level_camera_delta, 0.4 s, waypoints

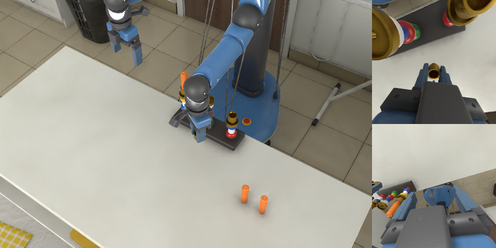R -234 956 1066, 0 100 0, -74 0 67, 94. L -6 1131 858, 0 100 0, 44 0 -90, 29. Camera 1217, -3 78 62, 100 4 0

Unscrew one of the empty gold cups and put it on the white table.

R500501500 L498536498500500501492
